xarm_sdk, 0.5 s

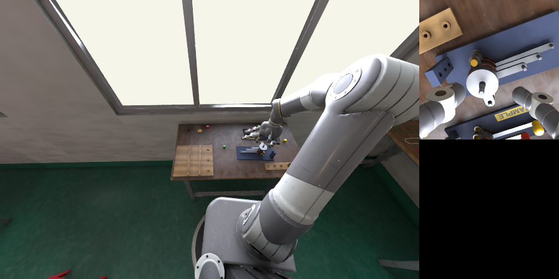R 536 -118 893, 1 -1 -100, 33 94 -1, 55, tips 0 -40 176, 30 124 157, 0 38 178, -30 122 159. Base. Camera 13 164 1595, 59 6 -81, 10 -100 0
arm.set_servo_cartesian([535.5, -118.3, 893.3, -179.5, 0.7, 160.6])
arm.set_gripper_position(306)
arm.move_thumb(0.0, -40.0, 175.6)
arm.move_index(30.3, 124.4, 156.8)
arm.move_middle(0.0, 38.1, 178.2)
arm.move_ring(-30.3, 122.0, 159.4)
base.move(0.0, 0.0, 0.0)

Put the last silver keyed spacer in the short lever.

arm.set_servo_cartesian([498.9, -50.2, 868.4, -180.0, 0.3, 160.6])
arm.set_gripper_position(308)
arm.move_thumb(0.0, -40.4, 175.6)
arm.move_index(30.3, 123.9, 157.4)
arm.move_middle(0.0, 38.0, 178.2)
arm.move_ring(-30.3, 125.3, 156.2)
base.move(0.2, 0.0, 0.0)
